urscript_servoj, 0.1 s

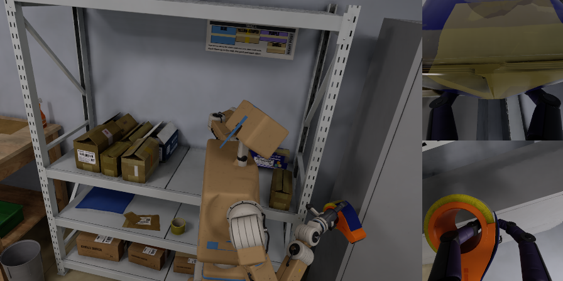R joints 20 11 -41 127 -2 -39 40, 445 16 246, 75 66 7, 16 -29 94, 20, tips 0 -23 146, 0 14 146. L joints 86 115 -87 68 -59 39 -46, 226 723 120, 70 -12 -71, 17 98 0, 94, tips 0 57 146, 0 -54 147. Torso joints 488. Base. Camera -112 -982 976, 1 90 -43, 100 2 7
servoj([0.3455, 0.1958, -0.7185, 2.2176, -0.0293, -0.6808, 0.7058]) # right
rq_move(214) # right
set_thumb([0.000, -0.023, 0.146]) # right
set_index([0.000, 0.014, 0.146]) # right
servoj([1.4971, 2.0144, -1.5231, 1.1846, -1.0324, 0.6836, -0.8052]) # left
rq_move(64) # left
set_thumb([0.000, 0.057, 0.146]) # left
set_index([0.000, -0.054, 0.147]) # left
set_torso([0.488])
set_base([0.000, 0.000, 0.0000])

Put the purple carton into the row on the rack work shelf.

servoj([0.3470, 0.1939, -0.7192, 2.2154, -0.0287, -0.6805, 0.7043]) # right
rq_move(244) # right
set_thumb([0.000, 0.005, 0.133]) # right
set_index([0.000, -0.024, 0.123]) # right
servoj([1.4765, 1.9703, -1.5149, 1.1331, -1.0254, 0.6965, -0.8059]) # left
rq_move(94) # left
set_thumb([0.000, 0.032, 0.146]) # left
set_index([0.000, -0.017, 0.143]) # left
set_base([0.000, 0.000, -0.0001])
